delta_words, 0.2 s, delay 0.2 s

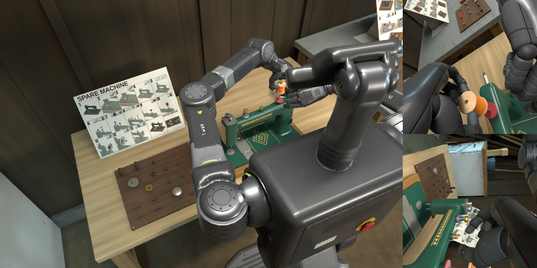R 260 755 794, -54 68 50, -78 -19 -60, 10, tips 15 29 124, 15 64 125, 6 43 75, -10 40 66, -22 39 59. L 240 737 871, 0 100 0, -85 0 -52, 16, tips 16 -25 107, 18 -67 108, 6 -45 63, -10 -43 56, -22 -42 51. Base. Camera 1036, -6 75 66, 100 8 0

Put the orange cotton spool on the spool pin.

R right 0 tipaway 0 open 1t500500500i499501501m500500500r500500499l500500500 L right 1 down 2 close 15t501496498i501507497m500500500r500500500l501500500 B500500500
